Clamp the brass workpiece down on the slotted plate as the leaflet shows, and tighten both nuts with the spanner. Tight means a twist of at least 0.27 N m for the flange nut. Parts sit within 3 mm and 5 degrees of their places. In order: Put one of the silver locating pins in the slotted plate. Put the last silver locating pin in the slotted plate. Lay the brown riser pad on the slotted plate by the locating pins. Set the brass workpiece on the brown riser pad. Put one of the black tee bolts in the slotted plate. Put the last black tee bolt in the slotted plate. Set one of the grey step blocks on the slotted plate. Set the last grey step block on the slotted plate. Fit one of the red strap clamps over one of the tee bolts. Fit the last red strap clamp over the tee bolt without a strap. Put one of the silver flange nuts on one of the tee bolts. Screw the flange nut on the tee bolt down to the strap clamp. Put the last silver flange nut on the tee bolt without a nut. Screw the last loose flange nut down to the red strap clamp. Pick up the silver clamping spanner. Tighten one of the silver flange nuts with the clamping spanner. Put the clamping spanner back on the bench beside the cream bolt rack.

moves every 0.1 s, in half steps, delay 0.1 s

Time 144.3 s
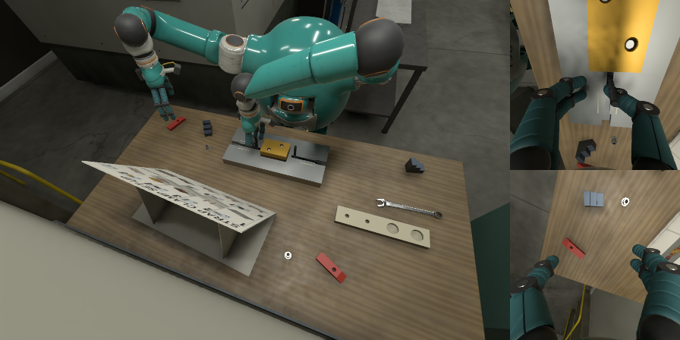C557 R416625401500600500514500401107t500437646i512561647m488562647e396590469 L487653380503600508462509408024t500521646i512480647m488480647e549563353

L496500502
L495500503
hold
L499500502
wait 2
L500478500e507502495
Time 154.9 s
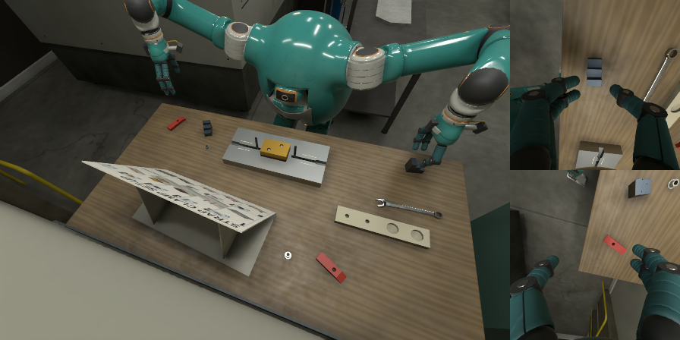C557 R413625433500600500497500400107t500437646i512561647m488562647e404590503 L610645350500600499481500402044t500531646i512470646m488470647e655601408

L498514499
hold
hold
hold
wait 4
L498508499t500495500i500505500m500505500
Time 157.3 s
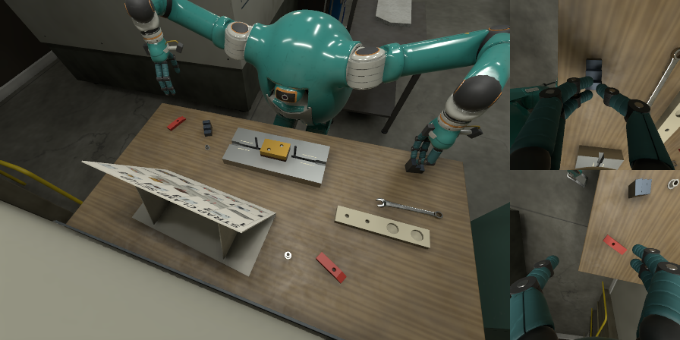C557 R413625433500600500497500400107t500437646i512561647m488562647e404590503 L609649350500600500481500402002t500509645i512490647m488490647e655601408

L500502500t500499500i500501500m500502500
L498508499t500496498i500503498m500504498
L498508499501502498500t500492496i500506497m500507497
Lt500489495i500508497m500508496
L500500500500500500500
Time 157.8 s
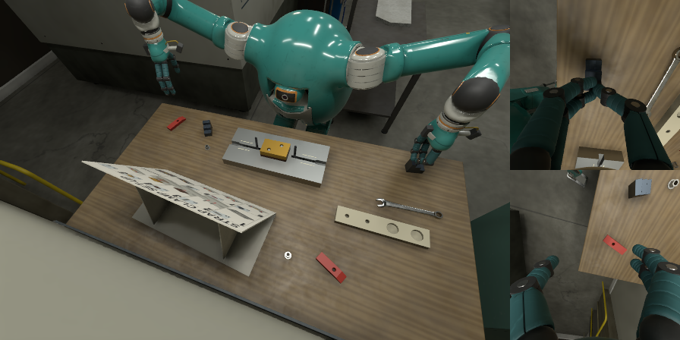C557 R413625433500600500497500400107t500437646i512561647m488562647e404590503 L609650350501600500480500402000t500505645i512495645m488496646e655601408

Lm500507497
hold
L500502500t500493496m500506497
L500504500t500502499i500497499m500497499
L500504500t500518501i500483501m500483501
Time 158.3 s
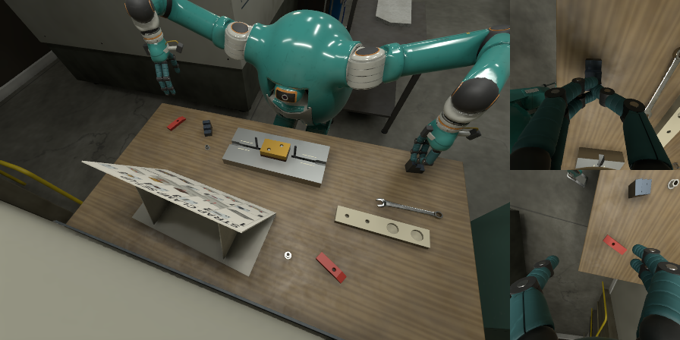C557 R413625433500600500497500400107t500437646i512561647m488562647e404590503 L609650350501600500480500402000t500503644i512496646m488497646e655601408

Lt500526501i500477501m500481500
Lt500523501i500478501m500478501
Lm500483500
Lm500490500
Lm500496500
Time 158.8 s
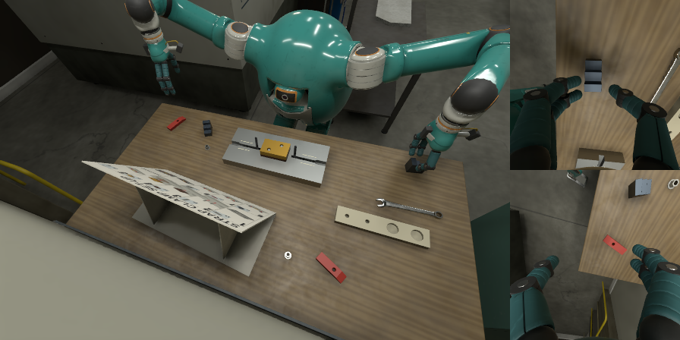C557 R413625433500600500497500400107t500437646i512561647m488562647e404590503 L609651350501600500480500402041t500530645i512472646m488472646e655601408

L500496500
L500480500
L500468503
L502470504m500501500e501506498
L505484504e503516497
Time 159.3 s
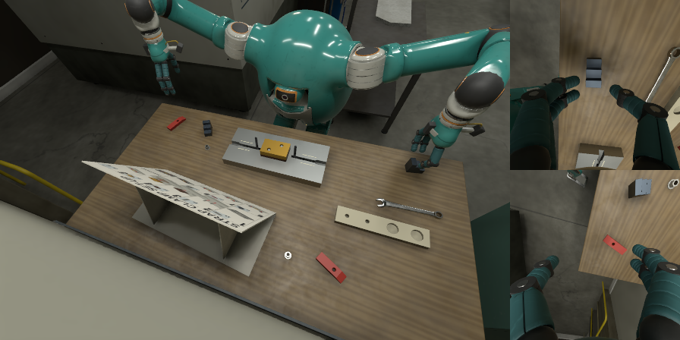C557 R413625433500600500497500400107t500437646i512561647m488562647e404590503 L609646350501600500480500402044t500530645i512470646m488469646e655601408

L504502501e502506501
L500514500e499492504
L498512499
L498504499
hold
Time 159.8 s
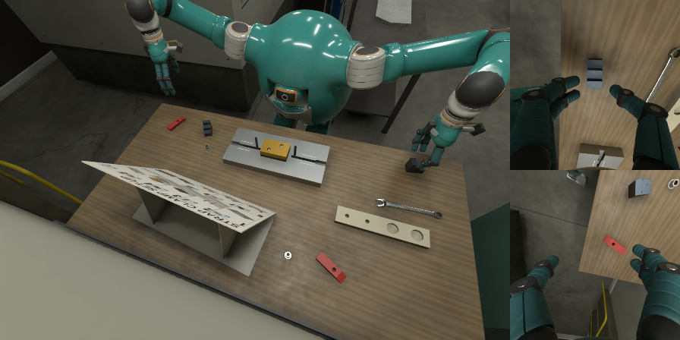C557 R413625433500600500497500400107t500437646i512561647m488562647e404590503 L610647350501600500480500402043t500530645i512470646m488470646e655601408

hold
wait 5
L500520497t500496500i500504500m500505500
hold
Lt500496500i500504500
L500500500t500496500i500504500m500504500
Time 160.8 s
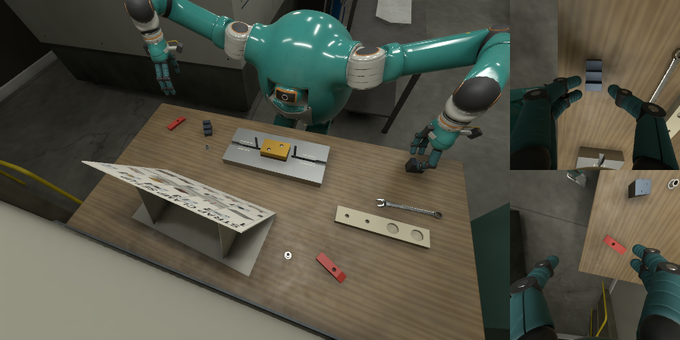C557 R413625433500600500497500400107t500437646i512561647m488562647e404590503 L610650350501600500480500402037t500527645i512473646m488474646e655601408

Lt500496500i500504500m500504500
Lt500496500i500504500m500504500
Lt500496500i500504500m500504500
Lt500496500i500504500m500504500
Lt500496500i500504500m500504500
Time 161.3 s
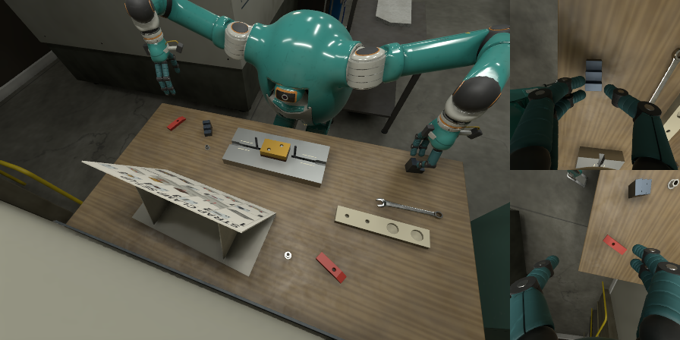C557 R413625433500600500497500400107t500437646i512561647m488562647e404590503 L610650350501600500480500402025t500521645i512479646m488479646e655601408

Lt500496500i500504500m500504500
L500504500t500496500i500504500m500504500
L500506500t500496500i500504500m500504500
Lt500496500i500504500m500504500
Lt500496500i500504500m500504500
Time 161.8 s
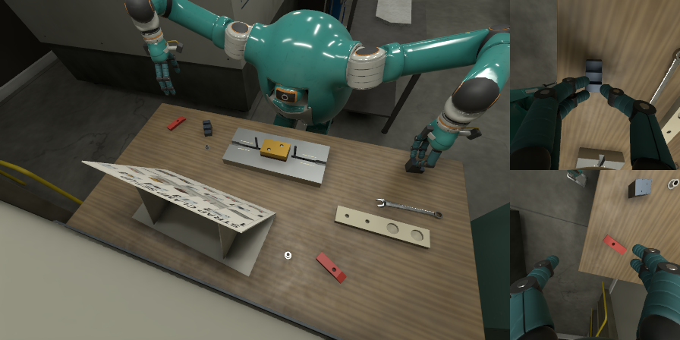C557 R413625433500600500497500400107t500437646i512561647m488562647e404590503 L610650350501600500480500402014t500515645i512484646m488485646e655601408

Lt500496500i500504500m500504500
Lt500496500i500504500m500504500
Lt500496500i500504500m500504500
Lt500496500i500504500m500504500
Lt500496500i500504500m500505500
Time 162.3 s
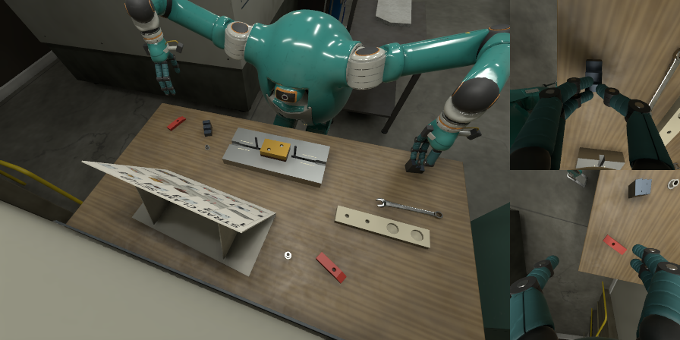C557 R413625433500600500497500400107t500437646i512561647m488562647e404590503 L610650350501600500480500402002t500509645i512490646m488491646e655601408

L498504499t500496500i500504500m500505500
Lt500501500i500501500m500501500
L500502500t500497499i500503499m500503499
Lt500493497i500506498m500505498
Lt500490496i500508497m500508497
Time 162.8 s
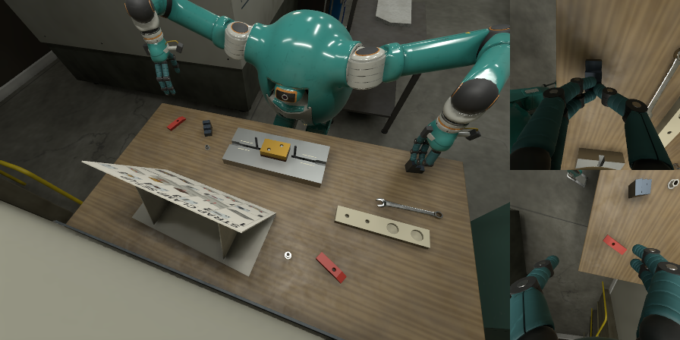C557 R413625433500600500497500400107t500437646i512561647m488562647e404590503 L609651350501600500480500402000t500506645i512494646m488495646e655601408

Lt500491496m500507497
L500502500501498498500
L500508500t500500499i500499499m500499499e496480502
Lt500515501i500486501m500485501e496480505
Lt500526502i500480501m500480501
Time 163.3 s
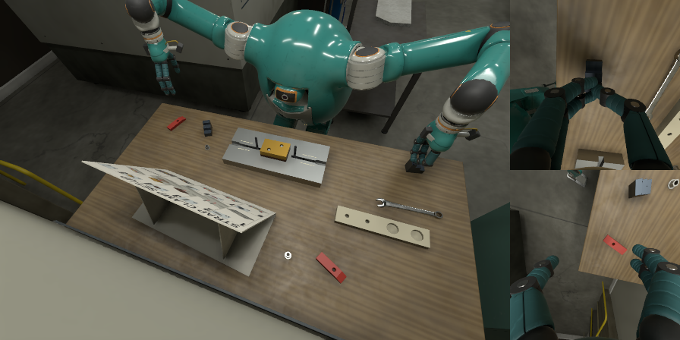C557 R413625433500600500497500400107t500437646i512561647m488562647e404590503 L609651350501600500481501402000t500504643i512495645m488496645e655599408

Lt500527502i500477501m500477502
L501506498t500522501m500475501
Lt500508500m500476502
Lt500501500m500478502
Lm500487501
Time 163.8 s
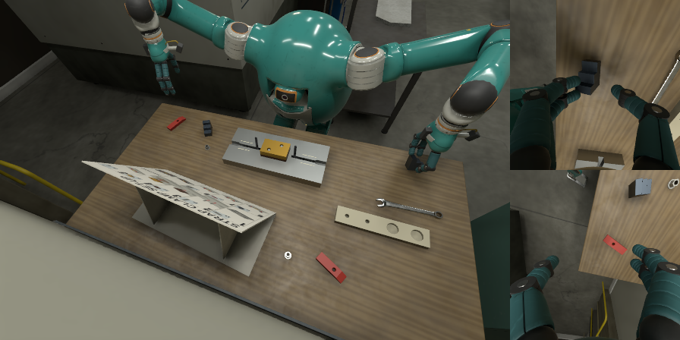C557 R413625433500600500497500400107t500437646i512561647m488562647e404590503 L609652350501600501481501402047t500533645i512471646m488467646e655598408

Lm500503500
L500494500m500509500
L500478500
L500464500m500506500e502508494
L502466504499500502500e508542491
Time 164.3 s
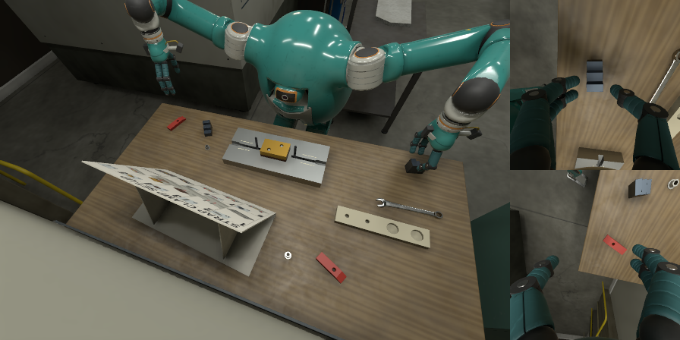C557 R413625433500600500497500400107t500437646i512561647m488562647e404590503 L610649350502600500481501402045t500531645i512470646m488468646e655598408

L505476507e509564486
hold
L500502500
hold
hold
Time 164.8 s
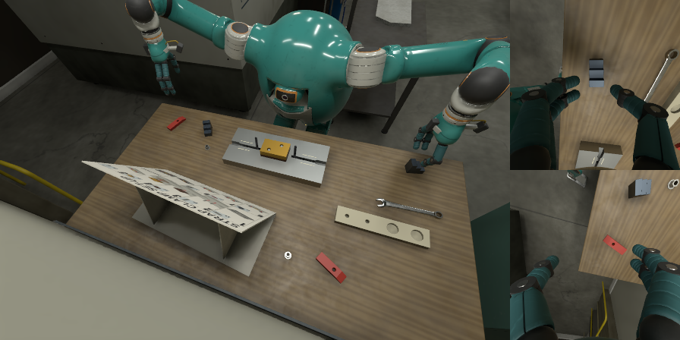C557 R413625433500600500497500400107t500437646i512561647m488562647e404590503 L610645350501600500481500402044t500531645i512470646m488470646e656607406

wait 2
L495500496 B500500502
L491500492500502500500 B500500506
L485500490500504500500 B500500510
L480500486500506500500 B500500514
L475500483500506500500 B500500517
